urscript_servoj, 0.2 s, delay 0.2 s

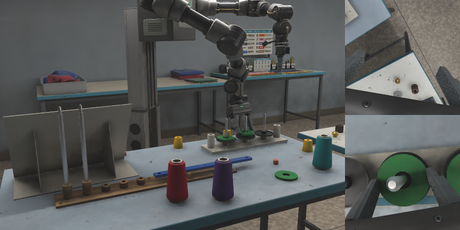R joints 63 -7 -128 75 -69 -39 42, 447 -95 74, 36 -28 -89, -63 -78 0, 71. L joints 90 30 -102 84 -78 1 144, 573 263 328, 0 0 -100, 0 100 0, 110. Torso joints 941. Camera 649 -1589 485, -34 91 -22, 94 35 -2
servoj([1.1032, -0.1141, -2.2373, 1.3088, -1.2025, -0.6836, 0.7411]) # right
rq_move(90) # right
servoj([1.5752, 0.5321, -1.7841, 1.4698, -1.3617, 0.0255, 2.5110]) # left
rq_move(0) # left
set_torso([0.941])

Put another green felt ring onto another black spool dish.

servoj([1.0933, -0.1162, -2.2435, 1.2907, -1.1864, -0.6848, 0.7267]) # right
rq_move(98) # right
